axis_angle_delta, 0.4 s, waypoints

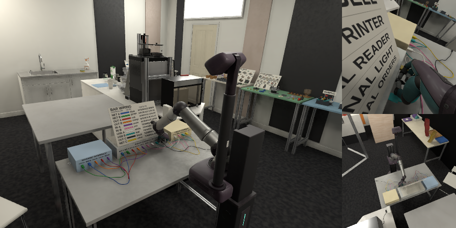R 717 -57 38, 31 7 -95, 2 -100 -7, 1, tips 17 35 107, 19 56 108, 7 45 62, -10 43 56, -22 42 50. Base. Camera -608 924 901, 73 -59 -34, -62 -79 4

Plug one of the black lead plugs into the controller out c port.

position: -4.1 -1.3 3.7; rotation: 0.00 -0.12 -0.99 4.0; gripper: 0.7; thumb: 0.0 -0.5 0.0; index: -0.1 0.6 0.0; middle: 0.0 0.0 0.0; ring: 0.0 0.0 0.0; little: 0.0 0.0 0.0
base: 0.0 0.0 0.0
